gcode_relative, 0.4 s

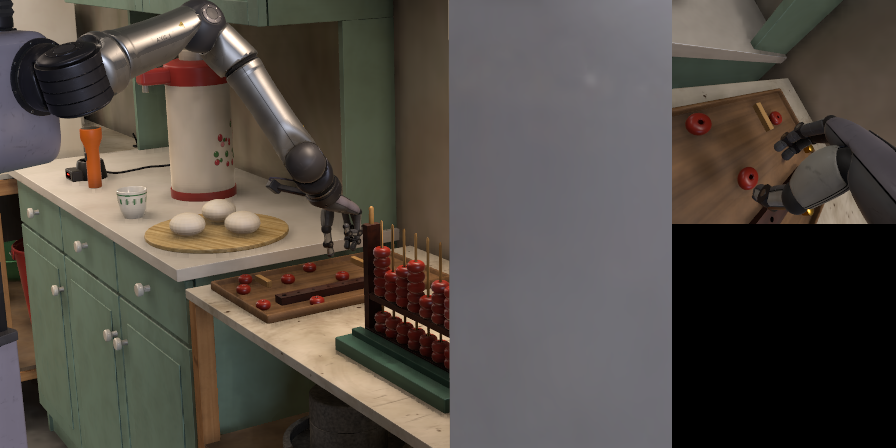R 521 -319 69, 0 0 -100, 100 -9 0, 39, tips 13 13 105, 20 65 105, 5 65 105, -9 34 56. Base. Camera -1053 -1510 628, 77 59 -25, 60 -80 -3

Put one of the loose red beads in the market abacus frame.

G91 G1 X-0.6 Y-1.3 Z-30.9 A0.0 B0.0 C0.0 S39.2
